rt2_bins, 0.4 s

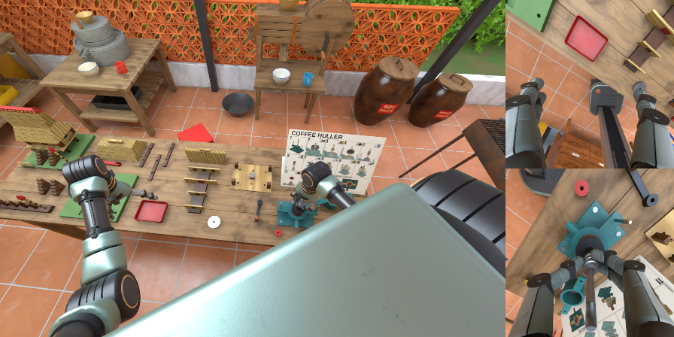R 317 -351 905, 0 0 -100, 97 24 0, 12, tips 0 -17 145, 12 9 145, -12 16 147. L 545 237 1011, 0 0 -100, 0 -100 0, 126, tips 0 75 145, 12 -74 147, -12 -74 147. Base. Head -26 57. Camera 116 -31 1680, 48 -23 -84, -44 -90 0

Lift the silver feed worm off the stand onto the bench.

0 129 128 164 128 128 128 255 128 129 128 128 128 128 128 126 127 128 128 128 128 128 128 0 128 128 128 128 128 128 128 128 128 128 128 128 128 128
